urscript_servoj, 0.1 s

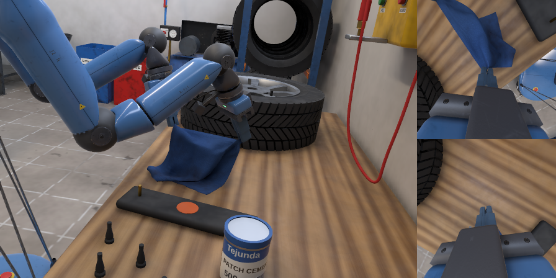R joints 9 21 104 0 -98 -1, 622 -302 138, 45 -7 -89, -14 -99 1, 3. L joints -36 26 97 11 -105 -60, 501 -137 138, 14 -32 -94, -97 15 -20, 3. Torso joints 546. Camera -23 -949 454, 59 73 -35, 79 -60 9
servoj([0.1607, 0.3691, 1.8102, 0.0066, -1.7072, -0.0234]) # right
rq_move(248) # right
servoj([-0.6260, 0.4606, 1.6974, 0.1835, -1.8374, -1.0539]) # left
rq_move(248) # left
set_torso([0.546])

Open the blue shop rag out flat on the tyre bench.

servoj([0.1368, 0.3964, 1.7415, -0.0110, -1.6933, 0.0022]) # right
rq_move(244) # right
servoj([-0.6048, 0.4715, 1.6516, 0.1829, -1.8300, -1.0688]) # left
rq_move(244) # left
